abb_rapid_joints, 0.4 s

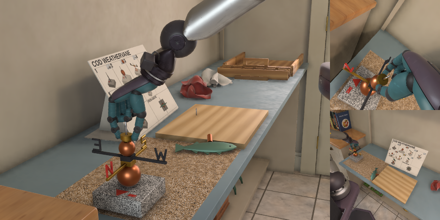R joints -51 56 -47 88 41 19 16, 653 168 966, 4 8 -100, 94 -34 1, 14, tips 17 28 125, 15 68 126, 7 45 69, -10 41 62, -21 40 56. Torso joints 755. Base. Camera 557 988 1257, 1 -96 -28, -100 0 -3
MoveAbsJ [-50.8,56.5,-46.9,88.0,40.7,19.0,16.4], vmax, fine, tool0;
g_MoveTo 13.9;
Set_thumb [17.2,27.7,124.8];
Set_index [14.6,67.9,125.7];
Set_middle [6.6,45.2,69.5];
Set_ring [-9.8,41.3,62.4];
Set_little [-21.3,40.5,55.9];
Set_torso [755.5];
Set_base [0.0,0.0,0.0];

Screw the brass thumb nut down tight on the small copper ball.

MoveAbsJ [-50.8,56.5,-47.0,87.9,40.7,19.2,16.5], vmax, fine, tool0;
g_MoveTo 12.2;
Set_thumb [-0.9,30.4,124.7];
Set_index [30.1,65.4,125.5];
Set_middle [6.6,45.2,68.6];
Set_ring [-9.8,41.3,62.6];
Set_little [-21.7,40.4,55.9];
Set_base [-0.2,0.0,0.0];
